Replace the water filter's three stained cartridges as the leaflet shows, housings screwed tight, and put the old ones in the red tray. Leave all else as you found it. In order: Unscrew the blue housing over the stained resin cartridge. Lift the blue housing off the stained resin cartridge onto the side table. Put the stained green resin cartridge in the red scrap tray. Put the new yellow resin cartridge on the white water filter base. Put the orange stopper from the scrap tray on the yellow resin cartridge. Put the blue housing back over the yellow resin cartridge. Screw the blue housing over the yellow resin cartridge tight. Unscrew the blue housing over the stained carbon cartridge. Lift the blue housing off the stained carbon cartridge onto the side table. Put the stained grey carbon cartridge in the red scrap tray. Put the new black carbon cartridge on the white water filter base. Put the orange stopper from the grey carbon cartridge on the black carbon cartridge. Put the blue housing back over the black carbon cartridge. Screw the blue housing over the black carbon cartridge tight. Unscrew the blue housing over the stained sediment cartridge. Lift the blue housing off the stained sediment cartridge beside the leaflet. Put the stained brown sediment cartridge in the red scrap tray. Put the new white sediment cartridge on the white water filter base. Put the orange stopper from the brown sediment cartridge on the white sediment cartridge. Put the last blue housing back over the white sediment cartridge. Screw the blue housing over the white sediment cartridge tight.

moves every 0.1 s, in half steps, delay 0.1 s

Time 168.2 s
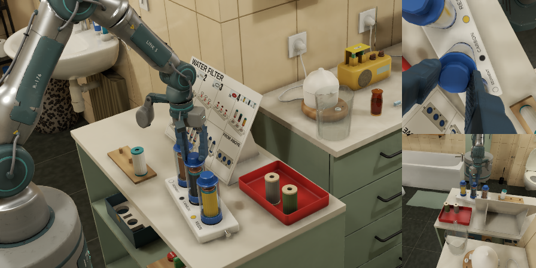C530 R464722600499600499416500554037e413587563

R513496510502622499500
R514496508501624498500
R516496504501624498500
R517496498500624498500
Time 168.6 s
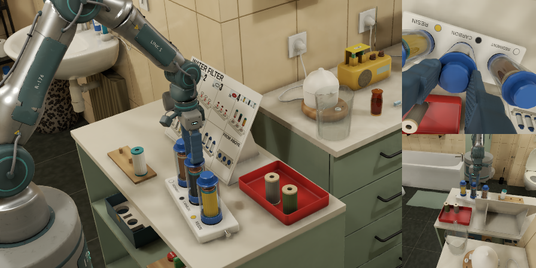C530 R468722602499600500487500599037e415588564

R516496494500624498500
R514496489500624498500
R511496484499624498500
R507496482499624498500
